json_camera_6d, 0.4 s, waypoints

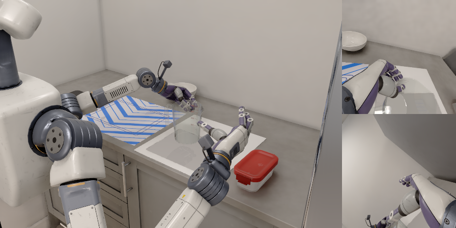R 136 10 944, -22 -54 81, 95 -29 7, 96, tips 15 -12 123, 21 106 124, 4 106 125, -13 107 122, -28 104 102. L 86 -31 1433, 65 74 -15, -47 24 -85, 15, tips 15 -32 125, 21 -62 125, 4 -61 125, -12 -61 122, -28 -64 109. Base. Camera 714, -1 -90 -43
{"right": {"position": [0.136, 0.010, 0.944], "rotation": [-0.202, -0.788, -0.582, 0.954, -0.293, 0.067], "gripper": 0.096, "thumb": [0.015, -0.012, 0.123], "index": [0.021, 0.106, 0.124], "middle": [0.004, 0.106, 0.125], "ring": [-0.013, 0.107, 0.122], "little": [-0.028, 0.104, 0.102]}, "left": {"position": [0.086, -0.031, 1.433], "rotation": [0.595, -0.624, -0.507, -0.473, 0.238, -0.848], "gripper": 0.015, "thumb": [0.015, -0.032, 0.125], "index": [0.021, -0.062, 0.125], "middle": [0.004, -0.061, 0.125], "ring": [-0.012, -0.061, 0.122], "little": [-0.028, -0.064, 0.109]}, "base": [0.000, 0.000, 0.000]}

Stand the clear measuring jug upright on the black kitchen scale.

{"right": {"position": [0.136, 0.010, 0.944], "rotation": [-0.202, -0.788, -0.582, 0.954, -0.293, 0.066], "gripper": 0.096, "thumb": [0.015, -0.012, 0.123], "index": [0.021, 0.106, 0.124], "middle": [0.004, 0.106, 0.125], "ring": [-0.013, 0.107, 0.122], "little": [-0.028, 0.104, 0.102]}, "left": {"position": [0.086, -0.031, 1.433], "rotation": [0.595, -0.624, -0.507, -0.473, 0.238, -0.848], "gripper": 0.000, "thumb": [0.015, -0.040, 0.125], "index": [0.021, -0.054, 0.125], "middle": [0.004, -0.053, 0.125], "ring": [-0.012, -0.052, 0.122], "little": [-0.028, -0.055, 0.109]}, "base": [0.000, 0.000, 0.000]}
